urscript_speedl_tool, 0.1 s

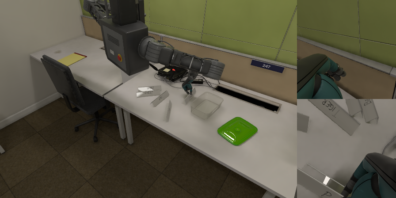R 292 913 1232, 35 91 -24, -74 42 52, 0, tips 15 38 124, 17 51 125, 6 44 69, -10 40 61. L -65 595 1806, 42 89 17, 27 5 -96, 96, tips 15 12 123, 21 -106 124, 4 -106 125, -13 -107 122. Base. Camera 955, -2 61 79, 100 4 0

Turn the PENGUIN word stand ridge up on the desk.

speedl(in_tool([0.000, 0.000, 0.000, 0.00, 0.00, 0.00]), a=5) # right
rq_move(254) # right
set_thumb([0.000, 0.000, 0.000]) # right
set_index([0.000, 0.000, 0.000]) # right
set_middle([0.000, 0.000, -0.012]) # right
set_ring([0.000, 0.010, -0.010]) # right
speedl(in_tool([0.000, 0.000, 0.000, 0.00, 0.00, 0.00]), a=5) # left
rq_move(0) # left
set_thumb([0.000, 0.000, 0.000]) # left
set_index([0.000, 0.000, 0.000]) # left
set_middle([0.000, 0.000, 0.000]) # left
set_ring([0.000, 0.000, 0.000]) # left
set_base([0.000, 0.000, 0.00])
